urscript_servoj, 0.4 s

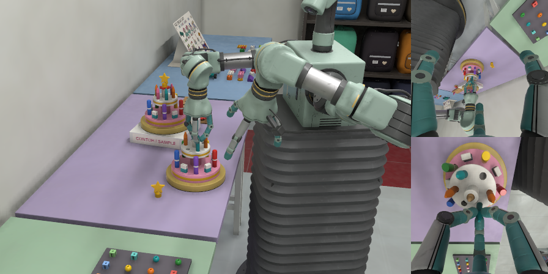R joints 85 10 -77 105 -140 131 92, 418 19 167, 0 -3 -100, -70 72 -2, 7, tips 0 -12 146, 10 6 146, -10 5 146. L joints 21 102 6 117 -86 107 51, 323 380 341, 17 -39 -91, 61 76 -22, 142, tips 0 82 147, 71 -41 147, -71 -41 147. Torso joints 330. Base. Camera 511 1413 831, -8 -90 -43, -100 8 1
servoj([1.4759, 0.1718, -1.3514, 1.8274, -2.4417, 2.2847, 1.6076]) # right
rq_move(243) # right
set_thumb([0.000, -0.012, 0.146]) # right
set_index([0.010, 0.006, 0.146]) # right
set_middle([-0.010, 0.005, 0.146]) # right
servoj([0.3679, 1.7778, 0.1071, 2.0444, -1.4940, 1.8634, 0.8916]) # left
rq_move(0) # left
set_thumb([0.000, 0.082, 0.147]) # left
set_index([0.071, -0.041, 0.147]) # left
set_middle([-0.071, -0.041, 0.147]) # left
set_torso([0.330])
set_base([0.000, 0.000, 0.0000])

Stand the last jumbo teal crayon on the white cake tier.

servoj([1.4556, 0.1739, -1.3614, 1.8334, -2.4549, 2.2711, 1.6169]) # right
rq_move(255) # right
set_thumb([0.000, 0.001, 0.139]) # right
set_index([-0.005, -0.003, 0.136]) # right
set_middle([0.005, -0.006, 0.136]) # right
set_base([0.000, 0.000, -0.0005])
